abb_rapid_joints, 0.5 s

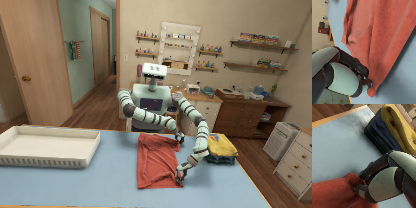R joints 109 14 -90 90 92 -41 29, 395 217 831, 0 2 -100, 7 100 2, 0, tips 14 35 103, 18 48 105, 3 45 104. L joints 84 44 -64 54 128 -62 -71, 713 154 821, 43 -1 -90, 6 100 2, 0, tips 12 -38 102, 17 -48 105, 4 -43 103. Torso joints 155. Base. Camera 1228 -114 1514, -90 13 -41, 9 99 11
T_ROB_R: MoveAbsJ [109.4,14.4,-90.1,89.8,92.5,-41.5,29.2], vmax, fine, tool0;
T_ROB_R: g_MoveTo 0.0;
T_ROB_R: Set_thumb [14.0,35.0,102.5];
T_ROB_R: Set_index [17.8,47.6,105.0];
T_ROB_R: Set_middle [3.1,45.2,104.0];
T_ROB_L: MoveAbsJ [83.7,44.3,-63.5,54.3,127.7,-61.7,-70.9], vmax, fine, tool0;
T_ROB_L: g_MoveTo 0.0;
T_ROB_L: Set_thumb [12.0,-38.2,102.3];
T_ROB_L: Set_index [17.5,-48.1,104.9];
T_ROB_L: Set_middle [3.5,-42.5,102.7];
Set_torso [154.7];
Set_base [0.0,0.0,0.0];

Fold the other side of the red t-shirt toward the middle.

T_ROB_R: MoveAbsJ [110.3,24.4,-87.7,100.9,90.8,-40.5,31.8], vmax, fine, tool0;
T_ROB_R: Set_thumb [15.0,48.6,97.1];
T_ROB_R: Set_index [16.8,35.0,100.2];
T_ROB_R: Set_middle [3.3,41.9,102.6];
T_ROB_L: MoveAbsJ [87.4,45.0,-67.0,59.1,121.7,-59.3,-63.0], vmax, fine, tool0;
T_ROB_L: Set_thumb [15.0,-50.9,96.9];
T_ROB_L: Set_index [16.5,-37.1,100.6];
T_ROB_L: Set_middle [3.6,-41.6,102.2];
Set_base [0.2,0.0,0.0];
